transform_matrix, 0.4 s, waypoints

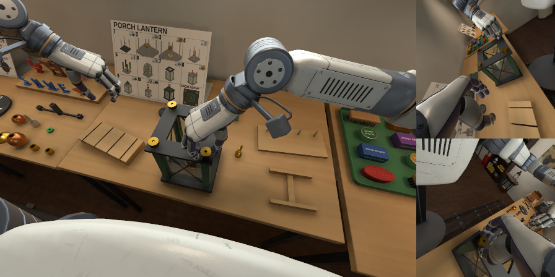R 332 72 985, 0 -1 -100, -46 89 -1, 19, tips 14 30 123, 24 65 125, 6 64 124, -10 41 64, -21 39 58. L 425 392 1004, 0 0 -100, -25 97 0, 44, tips 15 -17 124, 24 -77 125, 6 -76 125, -10 -40 66, -21 -39 59. Base. Head 14 55. Camera 120 15 1350, 56 14 -82, 24 -97 0
right matrix: -0.889 -0.458 0.003 0.332 -0.458 0.889 -0.009 0.072 0.001 -0.009 -1.000 0.985; gripper: 0.019; thumb: 0.014 0.030 0.123; index: 0.024 0.065 0.125; middle: 0.006 0.064 0.124; ring: -0.010 0.041 0.064; little: -0.021 0.039 0.058
left matrix: -0.969 -0.248 -0.001 0.425 -0.248 0.969 0.002 0.392 0.000 0.002 -1.000 1.004; gripper: 0.044; thumb: 0.015 -0.017 0.124; index: 0.024 -0.077 0.125; middle: 0.006 -0.076 0.125; ring: -0.010 -0.040 0.066; little: -0.021 -0.039 0.059
base: 0.000 0.000 0.000
head: 0.240 0.961

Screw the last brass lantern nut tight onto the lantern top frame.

right matrix: -0.964 0.267 -0.001 0.332 0.267 0.964 -0.002 0.074 0.000 -0.002 -1.000 0.985; gripper: 0.003; thumb: 0.017 0.045 0.120; index: 0.022 0.057 0.123; middle: 0.006 0.058 0.123; ring: -0.010 0.041 0.060; little: -0.021 0.039 0.055
left matrix: -0.969 -0.248 -0.001 0.425 -0.248 0.969 0.001 0.394 0.000 0.002 -1.000 1.003; ring: -0.010 -0.040 0.065; little: -0.021 -0.040 0.059
